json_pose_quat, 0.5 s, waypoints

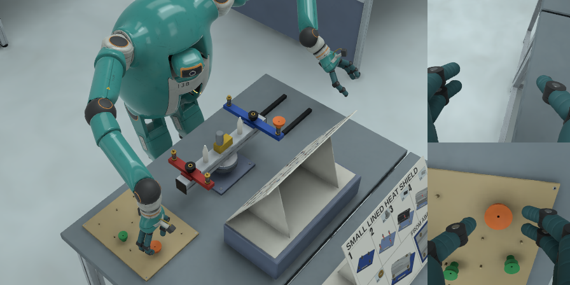R 566 -516 64, 0 -1 -100, 25 -97 1, 53, tips 0 -36 145, 12 35 147, -12 35 147. L 541 429 100, 70 26 -67, 35 -94 -1, 90, tips 0 54 146, 12 -53 147, -12 -53 146. Base. Camera 1457 -1041 1560, -52 45 -73, 68 74 -3
{"right": {"position": [0.566, -0.516, 0.064], "rotation": [0.005, 0.992, 0.126, 0.002], "gripper": 0.053, "thumb": [0.000, -0.036, 0.145], "index": [0.012, 0.035, 0.147], "middle": [-0.012, 0.035, 0.147]}, "left": {"position": [0.541, 0.429, 0.100], "rotation": [0.077, -0.899, -0.158, -0.400], "gripper": 0.090, "thumb": [0.000, 0.054, 0.146], "index": [0.012, -0.053, 0.147], "middle": [-0.012, -0.053, 0.146]}, "base": [0.000, 0.000, 0.000]}

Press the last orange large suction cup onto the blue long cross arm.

{"right": {"position": [0.559, -0.516, 0.051], "rotation": [0.004, 0.992, 0.126, 0.005], "gripper": 0.043, "thumb": [0.000, -0.032, 0.145], "index": [0.012, 0.031, 0.146], "middle": [-0.012, 0.031, 0.146]}, "left": {"middle": [-0.012, -0.053, 0.147]}}
